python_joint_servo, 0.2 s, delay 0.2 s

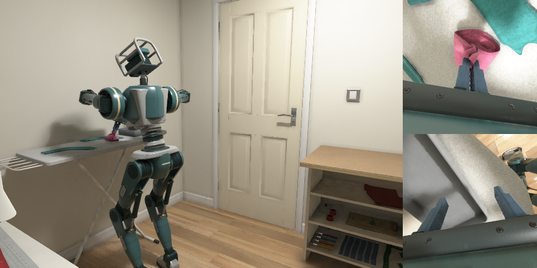R joints 90 68 -83 112 -87 97 -34, 414 -316 1007, 1 0 -100, -98 21 -1, 82. L joints 95 -3 -103 86 89 -100 72, 411 -18 944, 11 39 -91, -26 -88 -41, 4. Torso joints 399. Base. Camera -1372 1056 1286, 65 -74 -18, -75 -66 0
right.servo_j([1.577, 1.183, -1.446, 1.952, -1.527, 1.688, -0.592])
right.gripper.move(0.082)
left.servo_j([1.658, -0.053, -1.792, 1.505, 1.547, -1.754, 1.253])
left.gripper.move(0.004)
torso.move(0.399)
base.move(0.000, 0.000, 0.000)

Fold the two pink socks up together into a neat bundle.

right.servo_j([1.580, 1.214, -1.442, 1.918, -1.528, 1.703, -0.547])
left.servo_j([1.628, -0.115, -1.810, 1.452, 1.532, -1.742, 1.262])
left.gripper.move(0.026)
